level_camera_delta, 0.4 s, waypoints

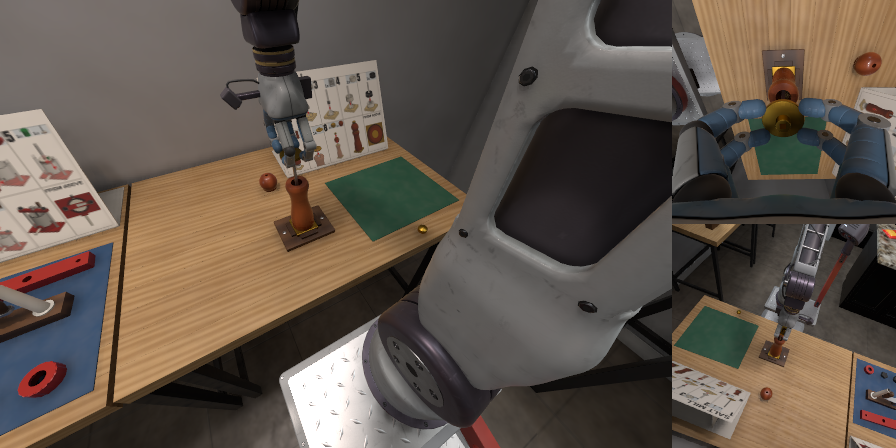R -90 256 402, 0 100 -1, -47 1 88, 31, tips 18 -25 130, 18 23 130, -18 22 130, -18 -24 130. Camera 483, 0 76 65, 100 0 0

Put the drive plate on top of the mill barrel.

R501505500500500500485t500501499i500497499m500497499r500506497
